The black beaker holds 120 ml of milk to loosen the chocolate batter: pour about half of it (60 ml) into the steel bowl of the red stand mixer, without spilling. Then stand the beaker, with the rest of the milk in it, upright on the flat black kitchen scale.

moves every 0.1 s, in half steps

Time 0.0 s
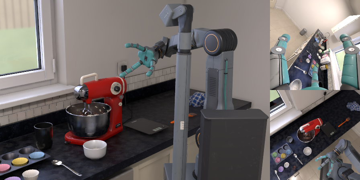C515 R496575614439518423422467554142t500418647i571541647m429541647e580549600

R502498500
R500500502500502498500
R495500503501504496500
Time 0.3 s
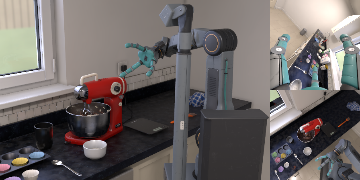C515 R496575614439518423422467554142t500418647i571541647m429541647e580549600

R487504508502508490500
R478508513503514484500
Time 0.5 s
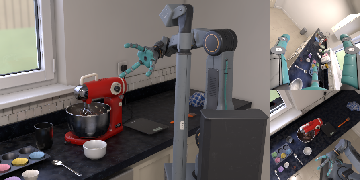C515 R495575614438519424422468555142t500418647i571541647m429541647e580549600

R467512519504520476500
R457516526507526471500
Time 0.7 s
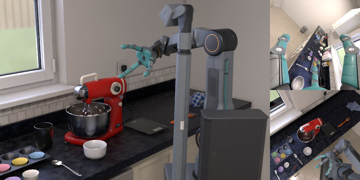C515 R493576616436523427423472558142t500418647i571541647m429541647e580549600

R449518528508530465500
R444520532508532463500
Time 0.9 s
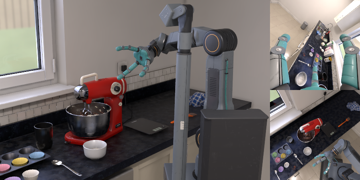C515 R490577617434529430425477561142t500418647i571541647m429541647e580549600

R442520531506534460500
R442520533508536461500
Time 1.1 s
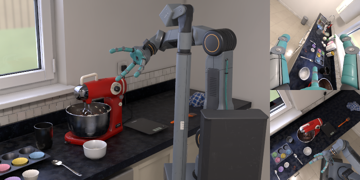C515 R484580620432539438429485569142t500418647i571541647m429541647e579549601

R440520533508536461500
R440518531508536461500
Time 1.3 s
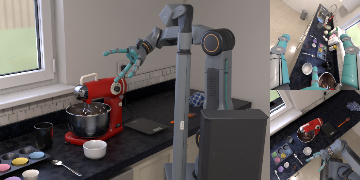C515 R479582623431548446434491575142t500418647i571541647m429541647e578549602

R440520531508534461500
R440520531508534461500
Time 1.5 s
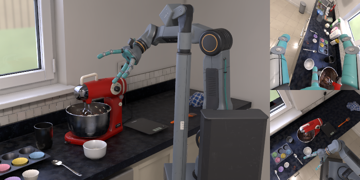C515 R474584626433557453441496580142t500418647i571541647m429541647e576549603

R438520533508534461500
R438520533508536461500
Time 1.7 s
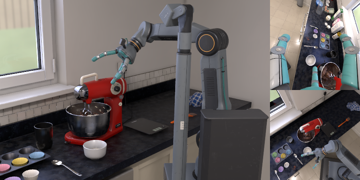C515 R470586628436565460448500585142t500418647i571541647m429541647e572549605

R438520533509536459500
R438520531508536461500
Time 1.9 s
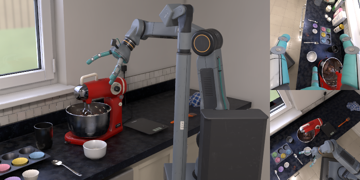C515 R466588630439571466454503589142t500418647i571541647m429541647e567550608

R438522531508534461500
R438522531508534461500
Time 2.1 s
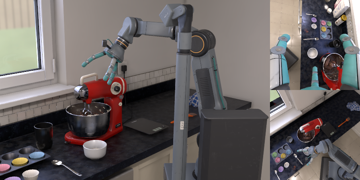C515 R460590634446580475466506594142t500418647i571541647m429541647e561551610

R438522533508534461500
R436522534508536465500
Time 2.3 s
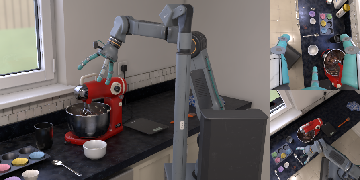C515 R455592636453586481475508597142t500418647i571541647m429541647e553554613

R436524534509536471500
R434526536509536481500
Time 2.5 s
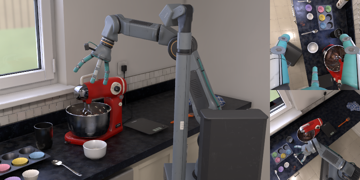C515 R450594639460591487485507599142t500418647i571541647m429541647e544557616

R433528540509538495500
R430528544511540508500
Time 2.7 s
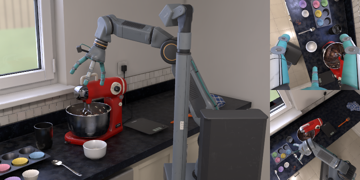C515 R444597642462592493495505600142t500418647i571541647m429541647e538560617

R430530548511540520500
R427530549512540526500
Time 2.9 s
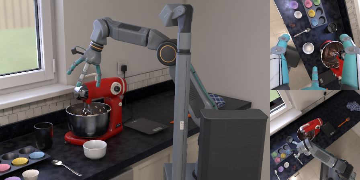C515 R439599646459591501506502600142t500418647i571541647m429541647e535562617

R427532549513540530500
R425532549515540533500
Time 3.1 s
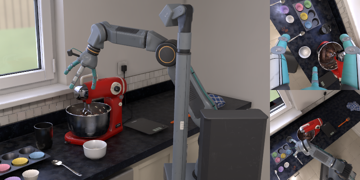C515 R432602650453588508517500599142t500418647i571541647m429541647e534562617

R425530549515540535500
R425530549515540535500
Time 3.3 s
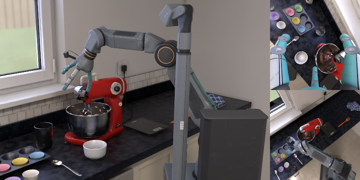C515 R428604653449584515525498597142t500418647i571541647m429541647e533563617

R425532549515540533500
R425534549513540532500
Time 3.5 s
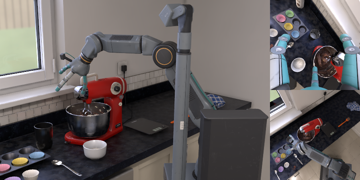C515 R420607659443578526539497592142t500418647i571541647m429541647e530564617

R424534547513536530500
R424538547512532528500
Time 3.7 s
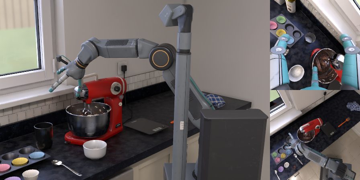C515 R415609662441573533547498588142t500418647i571541647m429541647e526567617

R426540545510524524500
R428544547507518517500
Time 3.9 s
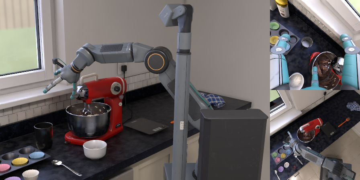C515 R407612667439567542555499583142t500418647i571541647m429541647e522571617

R435544542504512511500
R441542537
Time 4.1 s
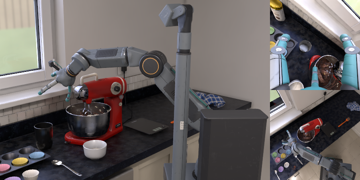C515 R402616670438564545559500581142t500418647i571541647m429541647e516575619

R455534529
R468524521
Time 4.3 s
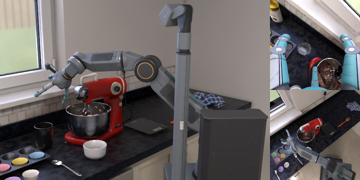C515 R397619673438564546560500580142t500418647i571541647m429541647e512580620

R482514513
hold
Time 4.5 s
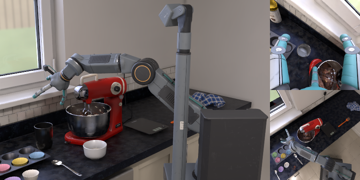C515 R396621674438563546560500580142t500418647i571541647m429541647e510583621

hold
hold
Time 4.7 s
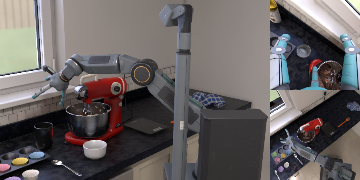C515 R395621674438563546560500580142t500418647i571541647m429541647e509583622

hold
hold
hold
R504496501
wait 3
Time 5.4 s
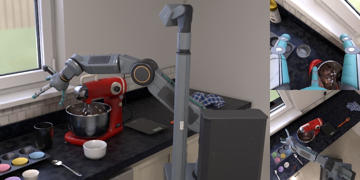C515 R395621674438563546560500580142t500418647i571541647m429541647e509583622

hold
R502506500e500510500
R502518500e500524500
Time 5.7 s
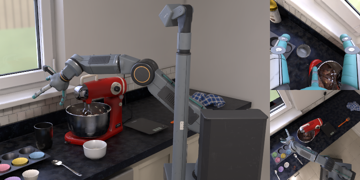C515 R395622674438563546560500580142t500418647i571541647m429541647e509583622

R502536500e500540500
R502554500e500550500
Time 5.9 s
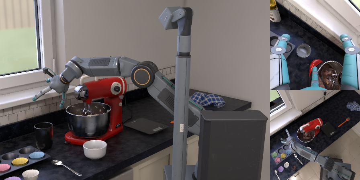C515 R395625674438563546560500580142t500418647i571541647m429541647e509586622

R504562501e500554500
R504564501e500556500
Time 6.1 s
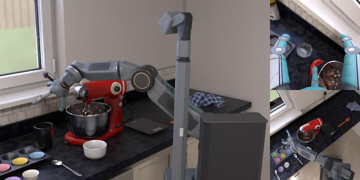C515 R395629674438563546560500580142t500418647i571541647m429541647e509590622

R504560501e500556500
R502552500e500556500
